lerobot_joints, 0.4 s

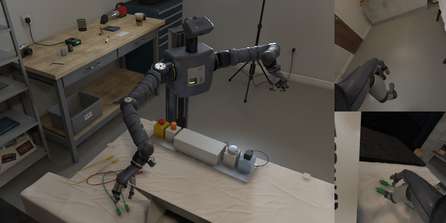R joints 75 57 -80 54 -142 68 -76, 641 -658 54, 31 -13 -94, 1 -99 14, 39, tips 21 38 125, 22 101 126, 4 83 125, -10 40 66, -21 39 60. L joints 112 71 -92 124 76 -112 120, 444 358 218, 9 -16 -98, -32 -94 12, 16, tips 17 -25 107, 17 -69 108, 6 -43 74, -10 -40 66, -21 -39 59. Torso joints 546. Base. Camera 1505 -896 1081, -75 37 -55, 45 89 0
{"right_j1.pos": 75.1, "right_j2.pos": 57.0, "right_j3.pos": -80.4, "right_j4.pos": 53.8, "right_j5.pos": -142.1, "right_j6.pos": 67.8, "right_j7.pos": -76.2, "right_grip.pos": 40, "right_thumb_x.pos": 21.2, "right_thumb_y.pos": 38.2, "right_thumb_z.pos": 124.7, "right_index_x.pos": 21.6, "right_index_y.pos": 100.9, "right_index_z.pos": 125.8, "right_middle_x.pos": 3.9, "right_middle_y.pos": 83.0, "right_middle_z.pos": 125.3, "right_ring_x.pos": -10.1, "right_ring_y.pos": 40.5, "right_ring_z.pos": 66.0, "right_little_x.pos": -21.1, "right_little_y.pos": 39.2, "right_little_z.pos": 59.6, "left_j1.pos": 112.0, "left_j2.pos": 71.1, "left_j3.pos": -91.9, "left_j4.pos": 123.8, "left_j5.pos": 76.2, "left_j6.pos": -111.5, "left_j7.pos": 119.7, "left_grip.pos": 17, "left_thumb_x.pos": 16.6, "left_thumb_y.pos": -25.3, "left_thumb_z.pos": 106.8, "left_index_x.pos": 17.1, "left_index_y.pos": -69.0, "left_index_z.pos": 107.7, "left_middle_x.pos": 6.0, "left_middle_y.pos": -43.5, "left_middle_z.pos": 73.9, "left_ring_x.pos": -9.8, "left_ring_y.pos": -40.1, "left_ring_z.pos": 66.0, "left_little_x.pos": -21.5, "left_little_y.pos": -39.4, "left_little_z.pos": 59.2, "t1.pos": 545.5, "forward.pos": 0.0, "left.pos": 0.0, "turn_left.pos": 0.0}

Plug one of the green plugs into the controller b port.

{"right_j1.pos": 73.0, "right_j2.pos": 50.7, "right_j3.pos": -80.8, "right_j4.pos": 43.4, "right_j5.pos": -142.4, "right_j6.pos": 62.8, "right_j7.pos": -76.2, "right_grip.pos": 40, "right_thumb_x.pos": 21.2, "right_thumb_y.pos": 38.3, "right_thumb_z.pos": 124.7, "right_index_x.pos": 21.8, "right_index_y.pos": 102.7, "right_index_z.pos": 125.6, "right_middle_x.pos": 3.8, "right_middle_y.pos": 83.4, "right_middle_z.pos": 125.0, "right_ring_x.pos": -10.2, "right_ring_y.pos": 40.0, "right_ring_z.pos": 65.9, "right_little_x.pos": -20.8, "right_little_y.pos": 39.1, "right_little_z.pos": 59.5, "left_j1.pos": 112.0, "left_j2.pos": 71.1, "left_j3.pos": -91.9, "left_j4.pos": 123.8, "left_j5.pos": 76.2, "left_j6.pos": -111.5, "left_j7.pos": 119.7, "left_grip.pos": 17, "left_thumb_x.pos": 16.6, "left_thumb_y.pos": -25.3, "left_thumb_z.pos": 106.8, "left_index_x.pos": 16.9, "left_index_y.pos": -69.6, "left_index_z.pos": 107.5, "left_middle_x.pos": 5.7, "left_middle_y.pos": -43.6, "left_middle_z.pos": 73.9, "left_ring_x.pos": -9.8, "left_ring_y.pos": -40.1, "left_ring_z.pos": 65.8, "left_little_x.pos": -21.3, "left_little_y.pos": -39.4, "left_little_z.pos": 59.2, "t1.pos": 545.5, "forward.pos": 0.0, "left.pos": 0.0, "turn_left.pos": 0.0}
